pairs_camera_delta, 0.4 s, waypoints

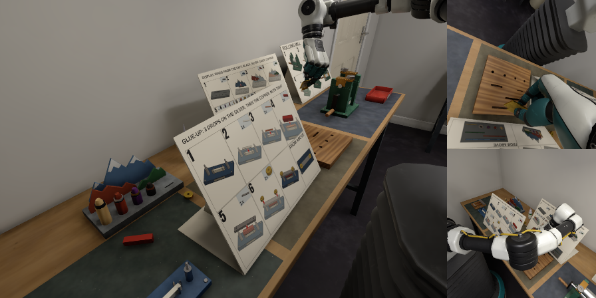R 297 -235 856, -21 71 67, 40 69 -61, 0, tips 15 41 124, 17 54 125, 6 45 63, -10 43 56, -22 42 51. Base. Camera 1345, -4 -85 -52

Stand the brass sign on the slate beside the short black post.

position x=-3 y=+0 z=+0 rotation rx=+0.0 ry=+0.1 rz=-0.1 thumb thumb_x=+1 thumb_y=+10 thumb_z=-4 index index_x=+2 index_y=-11 index_z=-4 middle middle_x=+0 middle_y=-1 middle_z=+0 ring ring_x=+0 ring_y=-1 ring_z=+0 little little_x=+1 little_y=-1 little_z=+0 | base forward=+28 left=+12 turn_left=+9.6
